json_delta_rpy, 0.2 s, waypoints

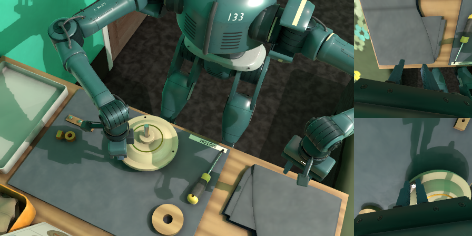R 492 -119 73, 0 -1 -100, -87 -50 1, 14. L 401 363 191, 0 0 -100, -26 -97 0, 40. Base. Camera 938 228 1104, -51 -20 -83, -42 91 4

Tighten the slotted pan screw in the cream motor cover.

{"right": {"position": {"x": 3.1, "y": 2.5, "z": 0.0}, "rotation": {"roll": 0.3, "pitch": -0.4, "yaw": 29.5}, "grip": 0.23}, "left": {"position": {"x": 0.0, "y": -0.1, "z": 0.1}}, "base": {"forward": -0.1, "left": -0.1, "turn_left": 0.0}}
